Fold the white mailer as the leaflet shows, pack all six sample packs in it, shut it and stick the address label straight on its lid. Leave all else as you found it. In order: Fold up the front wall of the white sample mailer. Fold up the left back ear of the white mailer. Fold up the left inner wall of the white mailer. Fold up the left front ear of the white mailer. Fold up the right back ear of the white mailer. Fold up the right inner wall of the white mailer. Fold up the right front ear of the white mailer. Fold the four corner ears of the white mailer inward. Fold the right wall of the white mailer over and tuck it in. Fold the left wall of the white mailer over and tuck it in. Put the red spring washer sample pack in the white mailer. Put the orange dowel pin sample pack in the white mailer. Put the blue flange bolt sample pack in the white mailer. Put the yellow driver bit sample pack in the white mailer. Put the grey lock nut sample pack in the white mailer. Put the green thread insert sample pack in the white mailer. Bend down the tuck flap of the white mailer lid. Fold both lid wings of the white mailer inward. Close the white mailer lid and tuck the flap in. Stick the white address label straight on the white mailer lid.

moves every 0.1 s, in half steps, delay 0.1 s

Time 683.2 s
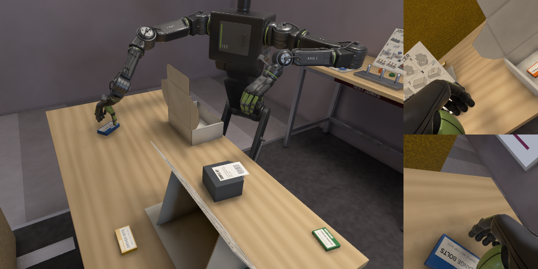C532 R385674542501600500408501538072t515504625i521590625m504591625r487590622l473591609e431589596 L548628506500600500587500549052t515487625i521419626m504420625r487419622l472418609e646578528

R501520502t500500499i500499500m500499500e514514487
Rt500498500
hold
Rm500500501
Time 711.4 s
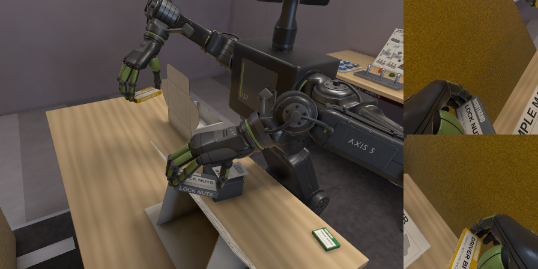C532 R456582434500600500436500423085t515499624i521599625m504599625r487593621l472593608e456542529 L496592354474597500597526500080t515500625i521405626m504405625r487405621l473409608e602573331

hold
hold
R503498503 L503496503t498481501i499510501m501507500r501505501
hold
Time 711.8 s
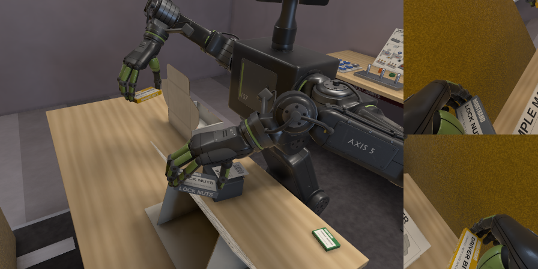C532 R456582434500600500436500423085t515499624i521599625m504599625r487593621l472593608e456542529 L496592355474597500597526500080t515500625i521405626m504405625r487405621l473409608e602573331

R503498501
Li499509501m501506500r501503500
hold
B499500500
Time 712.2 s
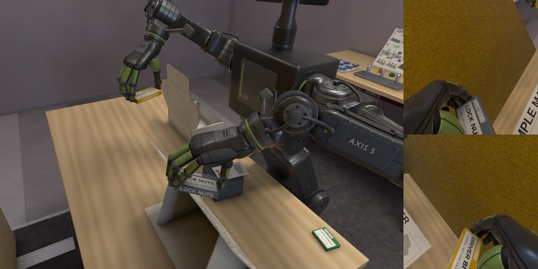C532 R456582434500600500436500423085t515499624i521599625m504599625r487593621l472593608e456542529 L496592354474597500597526500080t514500625i521406626m504405625r488405622l473409608e602573331

B494498500
B486495500
Lt501481501m500506500 B476492500
B468489501
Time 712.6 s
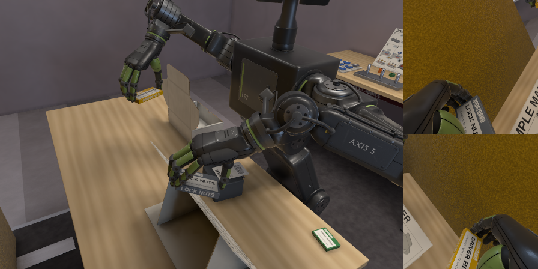C532 R458582436500600500436500423085t515499624i521599625m504599625r487593621l472593608e460542534 L498592357474597501597526500080t514500625i521406626m504405625r488405621l473409608e607573336

B460486501
B453483501
B447481501
B442480501
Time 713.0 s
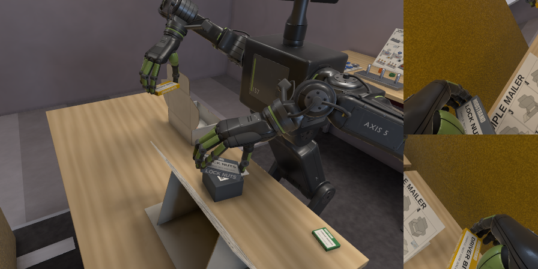C532 R472581452499600500436500423085t515499624i521599625m504599625r487593621l472593608e474542549 L512591372474597500597526500080t515500625i521405626m504405625r488405621l473409608e621573352

Rt502521500 L499498503 B438478501
B436477501
B435477501
R500498504 B434477501
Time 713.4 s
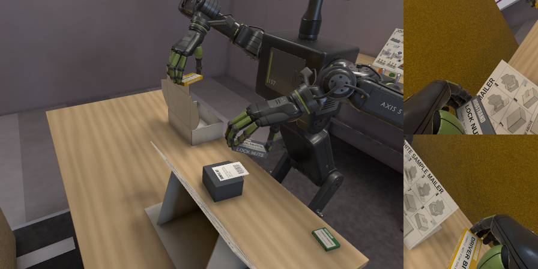C532 R491582473500600500437500423085t516499624i521599625m504599625r487593621l472593608e492542571 L531591394474597500597526500080t515500625i521405626m504405625r488405621l473409608e640573374

B436478501
B438479501
B443480501
B448481501
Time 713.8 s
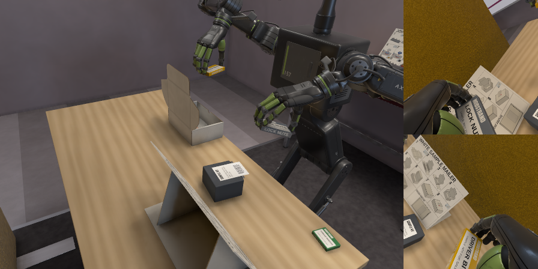C532 R510581495500600500437500423085t516499624i521599625m504599625r487593621l472593608e511542592 L550591416474597500596526501080t515500625i521405626m504405625r488405621l473409608e658573395

Rt499521500 B454484501
B461487500
B469489500
Li500509501r499504500 B477492500
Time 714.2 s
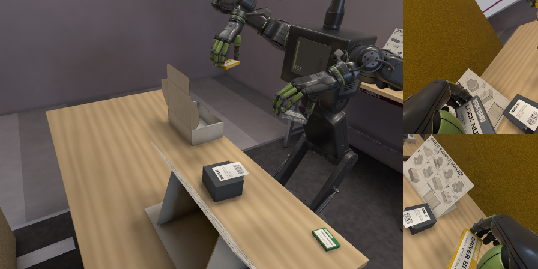C532 R523581510499600500437499422085t515499624i521599625m504599625r487593621l472593608e523542606 L564591431474596500596526501080t515500625i521405626m504405625r488405621l473409608e671573410

B486495501
B494497500
B500493500
B501483500
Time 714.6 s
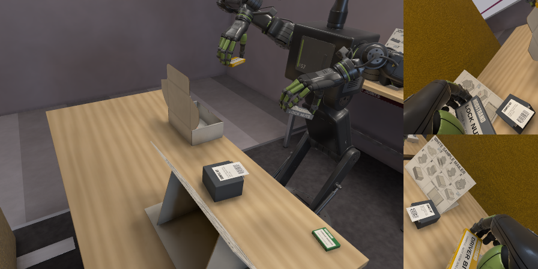C532 R527581515499600500437499422085t515499624i521599625m504599625r487593621l472593608e525542609 L568591436474596500596526501080t515500625i521405626m504405625r487405621l473409608e673573413

R495500504499500498500 B500471500
L497492517497500499500 B500460500
L500490520 B500451500
B499445500
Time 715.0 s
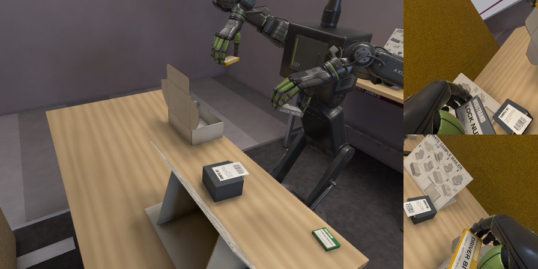C532 R519582525500600500437500422085t515499624i521599625m504599625r487593621l472593608e517543625 L560591446474597500597526501080t515500625i521405626m504405625r487405621l473409608e664573427

B499441500
B500439500
B500440500
B500443500
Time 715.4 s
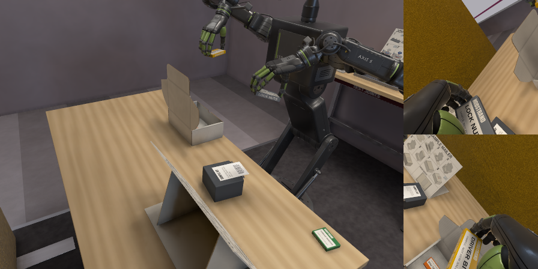C532 R507582548500600500437500422085t515499624i521599625m504599625r487593621l472593608e504542646 L547591469474597500597526501080t515500625i521405626m504405625r487405621l473409608e652573450

B500448500
B500456500
B500465500
B500476500
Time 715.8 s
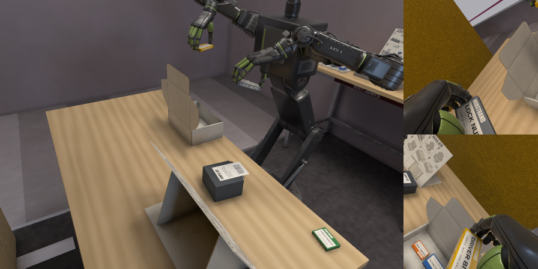C532 R495582567500600499437500422085t515499624i521599625m504599625r487593621l472593608e494542663 L536591489474597499597526501080t515500625i521405626m504405625r487405621l473409608e642573467

R507496492 B500488500
hold
hold
hold
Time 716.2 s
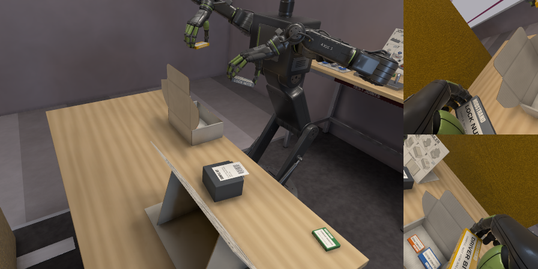C532 R493582570500600500437500422085t515499624i521599625m504599625r487593621l472593608e492542665 L534591492474597500597526501080t515500625i521405626m504405625r487405621l473409608e641573469

Lt499480501m500506500r501504501
hold
hold
hold
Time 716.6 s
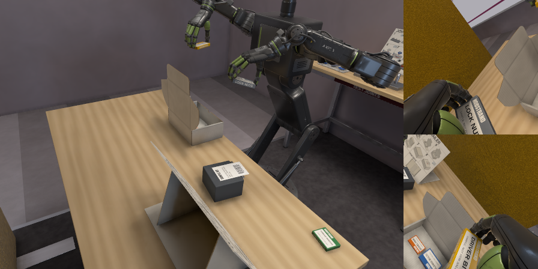C532 R493582570500600500437500422085t515499624i521599625m504599625r487593621l472593608e492542665 L534591491474597500597526501080t515500625i521405626m504405625r487405622l473409608e640573469

Lr501503500
hold
Rt501522501m500492500
L489516518501496497500
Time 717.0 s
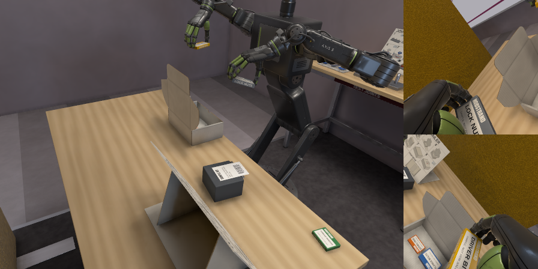C532 R494582570500600500437500422085t515499624i521599625m504599625r487593621l472593608e492542665 L534591491474597500597526501080t515500625i521405626m504405625r488405622l473409608e640573469

L466546542504488494500
L453568557506484493500
L450572558506482493500
L451570557506482493500
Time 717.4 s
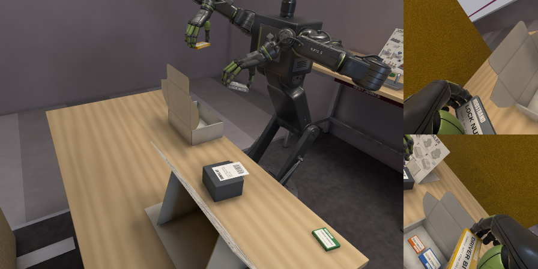C532 R493582570500600500437500422085t515499625i521599625m504599625r487593621l472593608e492542665 L527602500478598501597522510080t515500625i521405626m504405625r488405622l473409608e626577466

L452570559507482490500
L452570559507482490500
L451570557506482493500
L451570557506482493500e403544522
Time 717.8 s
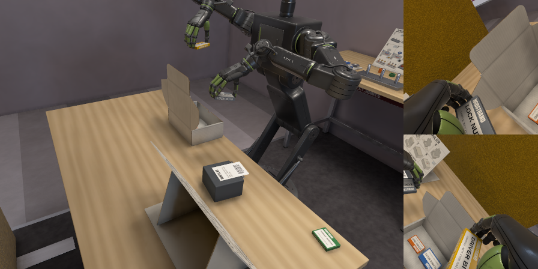C532 R493582570500600500437500422085t515499625i521599625m504599625r487593621l472593608e492542665 L516618512484599503596515524080t515500625i521405626m504405625r488405622l473409608e604586467

L453570557506482493500e408540529
L453570557506482493500
L453572557506484493500
L453570557506484493500
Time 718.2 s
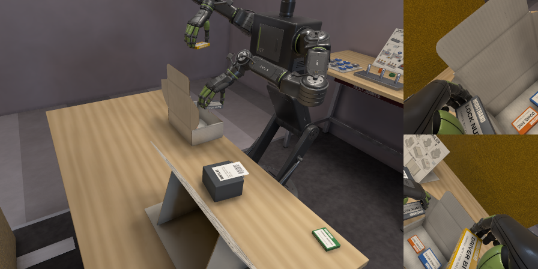C532 R493582570500600500437500422085t515499625i521599625m504599625r487593621l472593608e492542665 L506634525489599506592508538080t515500625i521405626m504405625r488405622l473409608e585596475

L452570555506482493500
L460558547506484493500
L472542535505490496500e459522536
L485522520502494499500
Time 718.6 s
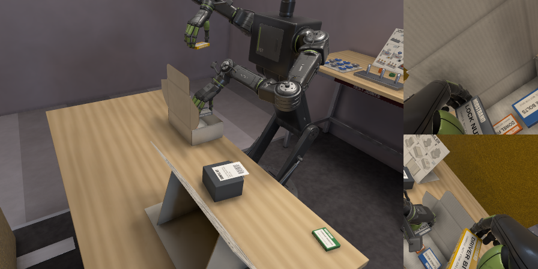C532 R493582571500600500437500422085t515499625i521599625m504599625r487593621l472593608e492542665 L496648536494599509588501548080t515500625i521405626m504405625r488405622l473409608e572604485

L496506506
hold
L504498498500500500500
hold
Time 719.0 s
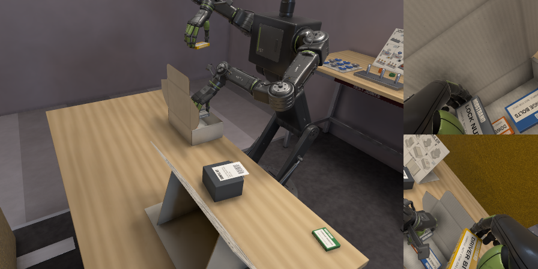C532 R493582571500600500437500422085t515499625i521599625m504599625r487593621l472593608e492542665 L495650537494599510587500550080t515500625i521405626m504405625r488405622l473409608e571605487

L503520501t500480501r499503500
L502554504
L502576504
L503578501e509532516
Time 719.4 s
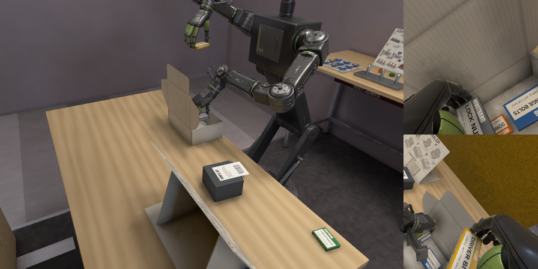C532 R493582571500600500437500422085t515499625i521599625m504599625r487593621l472593608e492542665 L495658538494599510587500550080t515500625i521405626m504405625r487405621l473409608e573610489

L502564499e508524512
L502546499e504518509
L502526499
hold
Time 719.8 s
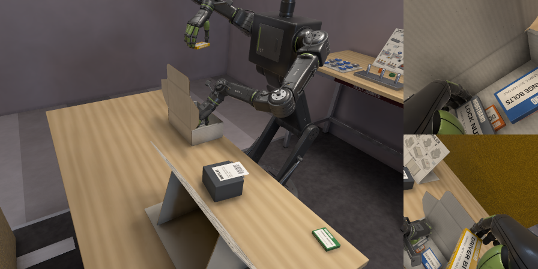C532 R493582571500600500437500422085t515499625i521599625m504599625r487593621l472593608e492542665 L495671538494599510587500550080t515500625i521405626m504405625r487405621l473409608e574614490

hold
hold
hold
Rt502521500i499485501 L502498499
L501498497
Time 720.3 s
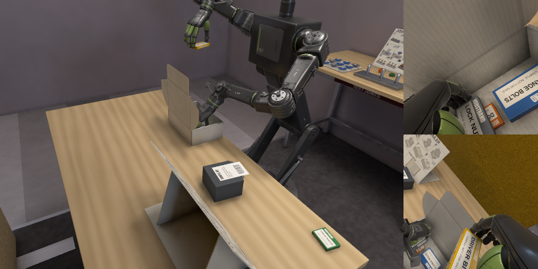C532 R493582571500600500437500422085t515499625i521598625m504599625r487593621l472593608e492542665 L495672538494599510587500550080t515500625i521405626m504405625r487405621l473409608e574614490

L503498497
hold
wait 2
L502500499
L502506499
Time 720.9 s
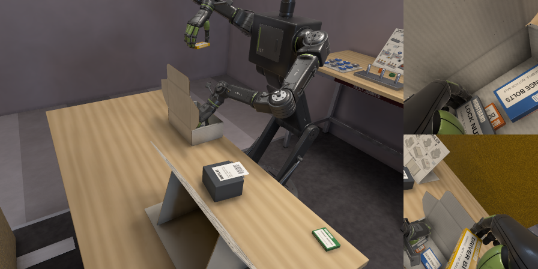C532 R493582571500600500437500422085t516499624i521598625m504599625r487593621l472593608e492542665 L495672537494599510587500550080t515500625i521405626m504405625r487405621l473409608e574614490

Rt500522500i500486502 L503508501
L502498499
L503496501r501504501
hold
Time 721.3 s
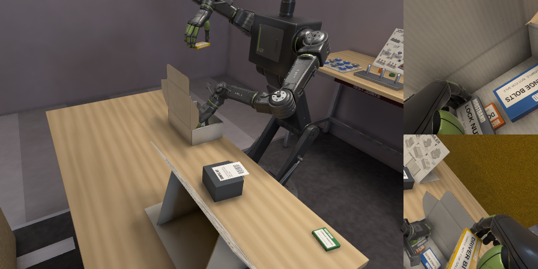C532 R493582571500600500437500422085t516499624i521598625m504599625r487593621l472593608e492542665 L495673537494599510587500550080t515500625i521405626m504405625r487405621l473409608e574615490

L503498501
hold
Lr500503500
Rt499521500 Lt500482501i500508501
Lt500491501i500504501m500503500r500501500l500499500
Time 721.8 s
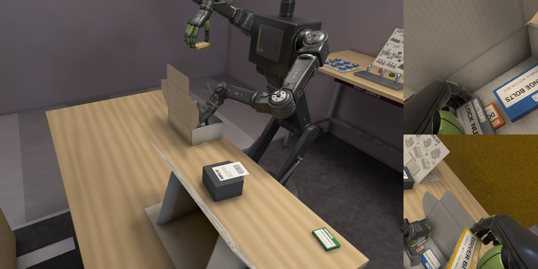C532 R493582571500600500437500422085t516499624i521598625m504599625r487593621l472593608e492542665 L495673537494599510587500550080t515500625i521405626m504405625r487405622l473409608e574615491

Lt500501500i500499500m500499500r500500501
Lt500502500i500498500m500498500r500498500l500498499
Lt500504500i500496500m500496500r500496500l500496498
Lt500506499i500495500m500492500r500492500l500490495
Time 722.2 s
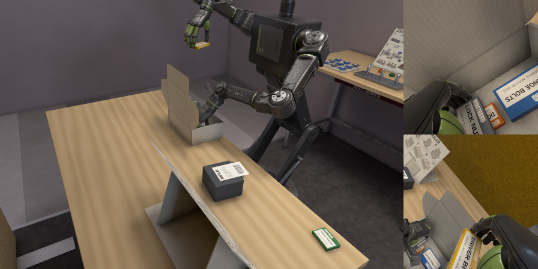C532 R493582571500600500437500422085t515499624i521598625m504599625r487593621l472593608e492542665 L495673538494599510587500550085t515503625i521403626m504403625r487403622l473407608e574615491

Lt500506499i500495499
Ll500493497
Li500498499
Lt500501500l499500500
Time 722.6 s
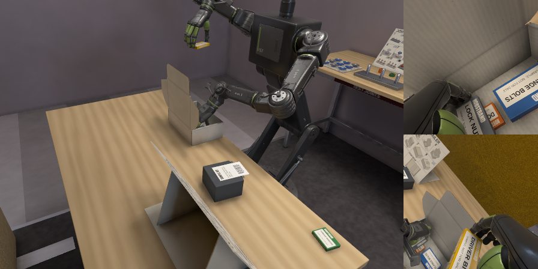C532 R493582571500600500437500422085t515499624i521598625m504599625r487593621l472593608e492542665 L495673538494599510587500550096t515509624i521400626m504396625r487396622l472397603e574615491

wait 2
Ll501500500
Rt501522501 Ll500499500
L502470499
L503426501
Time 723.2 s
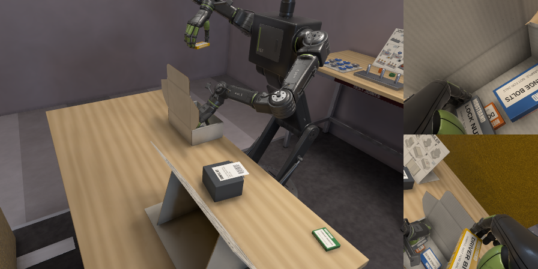C532 R493582571500600500437500422085t515499624i521598625m504599625r487593621l472593608e492542665 L495671537494599510587500550096t515510624i521401626m504396625r487396622l472397603e574614490

L502398499
L505392498e486450480
L521406479499494498500e500452471
L543426454499486498500e525462462
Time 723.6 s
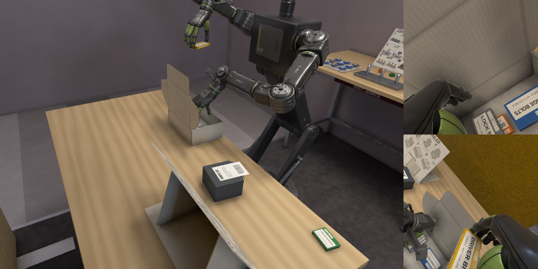C532 R493582571500600500437500422085t515499624i521598625m504599625r487593621l472593608e492542665 L496649536494599509586501551096t515510624i521401626m504396625r487396622l472397603e573604485

R501510497500502500500 L560454435501480497500e551476457
R499526494500504500500 L571476424501478497500e566484457
R497540493500506500500 L573492418499476498500e576488459
R494544492500506500500 L574496420498476496500
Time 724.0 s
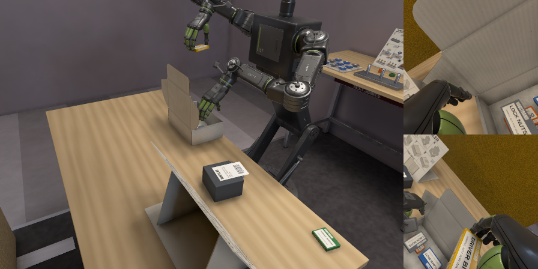C532 R492587570500600500435500424085t515499624i521598625m504599625r487593621l472593608e491544665 L510643520494599508576500565096t515510624i521401626m504396625r487396622l471397603e586600476

R494542492500508500500t502522500i499486502 L574494420498476496500
R493544494500508500500 L572494421499476498500
R494544496500506500500 L573494423499476498500
R494542496500506500500 L573494423499478498500e586470481
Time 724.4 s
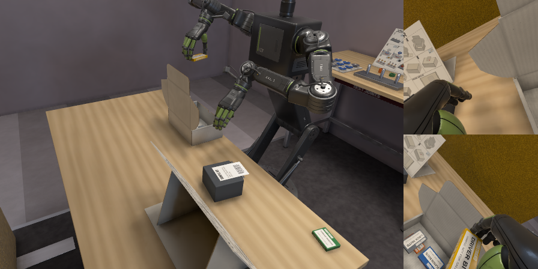C532 R490597568501600500431500428085t516499624i521598625m504599625r487593621l472593608e489547662 L525642502494600507563499577096t515510624i521401626m504396625r487396622l471397603e605597470

R495542494500506500500 L573494423498478496500e585462483
R495542494498508501500 L572492421498476496500
R493542494498508501500 L570492422499476498500
R491544495500506500500e492514482 L572494421499476498500
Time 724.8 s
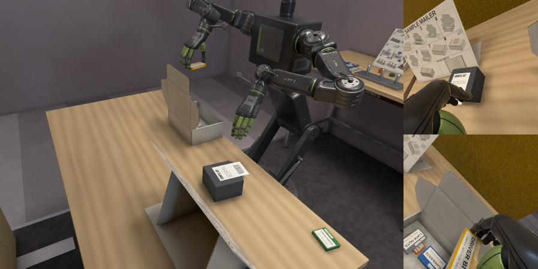C532 R489607566500600499427500432085t516499624i521598625m504599625r487593621l472593608e487551659 L540641484494600505549498587096t515510624i521401626m504396625r487396622l471397603e624589467

R491544495500506500500 L570496422499476498500
R493542494500508500500 L566498417499476498500
R494544496500508500500 L562502415499476498500
R491542495500506500500 L559504412498476496500
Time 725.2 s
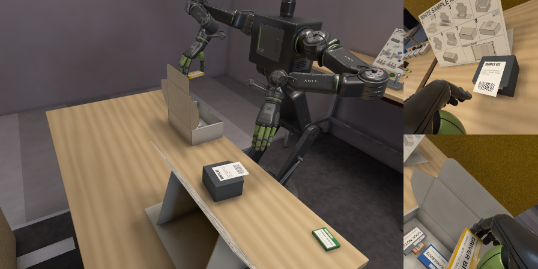C532 R487617565500600500424500435085t516499624i521598625m504599625r487593621l472593608e485555655 L555642466495600504532498595096t515510624i521401626m504396625r487396622l471397603e640582470

R491542495500506500500 L554508412498476496500
R491542495500506500500t500521501i500485502 L552510412499476498500
R494544496498508501500e494518481 L552510411499476498500
R492544497498508501500 L552510411499476498500
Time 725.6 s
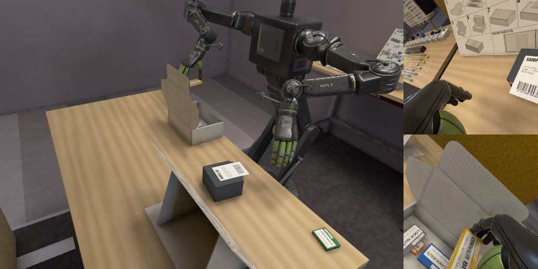C532 R485627563500600500421500439085t516499624i521598626m504599625r487593621l472593608e483560651 L566644446496600503515497599096t515510624i521401626m504396625r487396622l472397603e647578472

R491542495500506500500 L552512411497476499500
R491542495500506500500 L552512411497478499500
R492542497500508500500 L552510411497478497500
R492544497500508500500 L551510409498476496500
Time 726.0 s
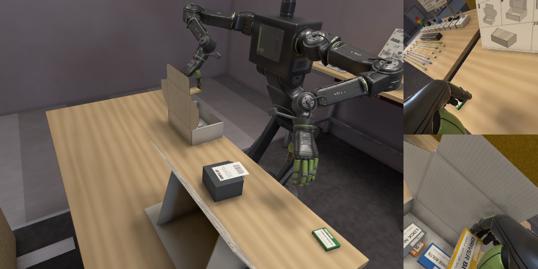C532 R483637562500600500417500444085t515498624i521598626m504598625r487593621l472593608e482566648 L577648425498600502498498600096t515510624i521401626m504396625r487396622l471397603e649577473

R493544494500506500500 L550510411499476498500
R491544495498506501500e498524477 L552510411497476499500
R492536497498506501500 L550510411497476499500
R495528498500506500500 L550510411497476497500
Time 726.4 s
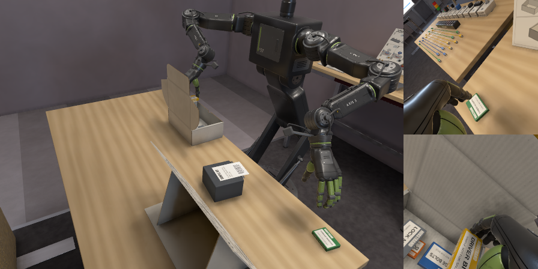C532 R481646560500600500415500447085t515498624i521598626m504598625r487593621l472593608e481571644 L588651405499600502480498598096t515510624i521401626m504396625r487396622l471397603e645579471

R496522500 L547510419497478497500
R498518501500502500500 L540508429497482499500
R499512503498502501500 L527502453497488499500
R501504502 Le481502493
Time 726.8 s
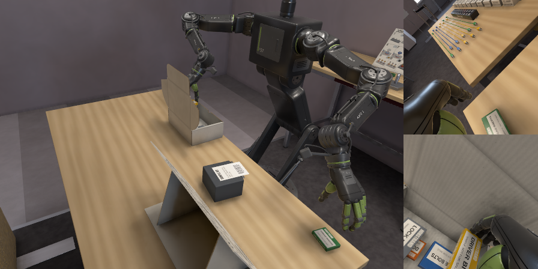C532 R481651560500600500414500449085t515498624i521598626m504598625r487593621l472593608e481574643 L596654389500600501467499594096t515510624i521401626m504396625r487396622l471397603e638584469

hold
L500496504
hold
hold
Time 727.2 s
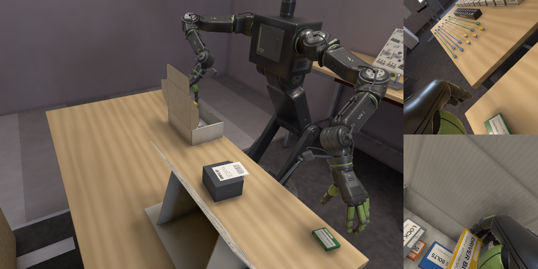C532 R481651560500600500414500450085t515498624i521598626m504598625r487593621l472593608e481574642 L596653389500600500466500594096t515510624i521401626m504396625r487396622l471397603e638583469

hold
R499498503
R496498502 L498496505
hold
hold
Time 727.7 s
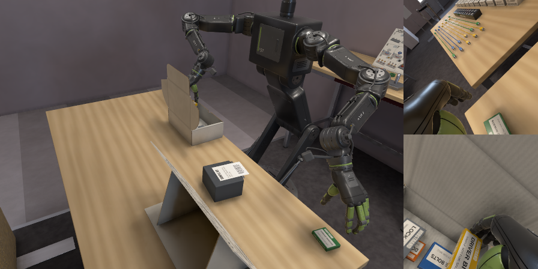C532 R480651560500600500414500450085t515498624i521598626m504598625r487593621l472593608e481574642 L596653389500600500467500594096t515510624i521401626m504396625r487396622l471397603e638583469

R502502504
R501526513
R501554522502500499500
R501564517e502536495 L500496504
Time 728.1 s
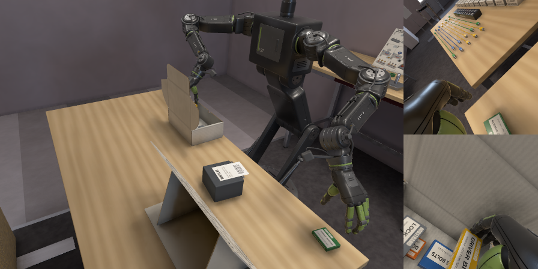C532 R480657562500600500414500449085t515498624i521598626m504598625r487593621l472593608e481578643 L596653389500600500466500594096t515510624i521401626m504396625r487396622l471397603e638583469

R500560509e502532486
R501548502e502528486
R501534502e502520490
R502516504e502512495
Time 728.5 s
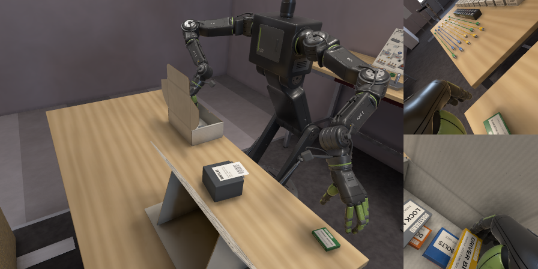C532 R480668562500600501414501449085t515498624i521598626m504598625r487593621l472593608e481584641 L596653389500600500466500594096t515510624i521401626m504396625r487396622l471397603e638583469

hold
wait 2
R501498502
R501502502
R501508502
